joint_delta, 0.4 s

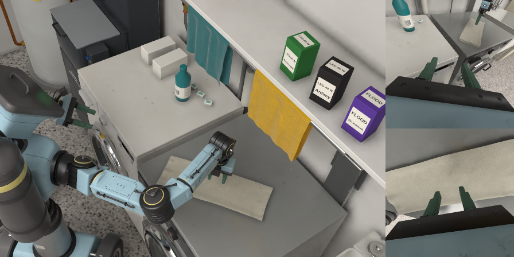R joints 60 118 -58 87 103 -95 -18, 170 -691 67, 0 0 -100, -13 -99 0, 44. L joints 72 6 -60 129 -125 70 31, 270 -170 147, 17 -88 -45, -99 -15 -7, 58. Torso joints 116. Camera -727 -746 1422, 63 11 -77, 21 -98 3

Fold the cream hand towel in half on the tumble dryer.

R513502418524498575510500
